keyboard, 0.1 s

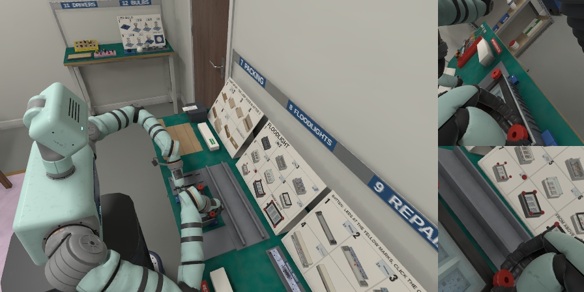R 5 860 541, -2 100 0, 87 2 50, 18, tips 13 24 104, 18 54 105, 4 55 105. L -142 860 645, 0 100 1, -47 -1 88, 18, tips 14 -24 104, 18 -55 105, 3 -56 105. Base. Camera 920, 3 67 74, 100 -4 0

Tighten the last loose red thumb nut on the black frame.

R> r1 e10 x15 thumb -1 -3 1 index 0 2 1 L> w1 e11 x15
